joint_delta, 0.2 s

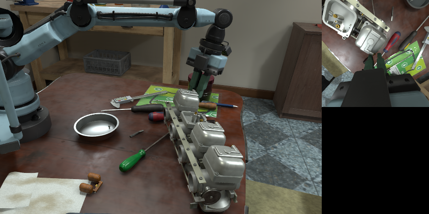R joints 27 61 91 -3 104 129, 458 -242 122, -24 6 -97, -39 91 15, 13. Camera 26 -741 424, 47 74 -48, 85 -52 3

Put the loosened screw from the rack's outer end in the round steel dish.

R502490508499500498500
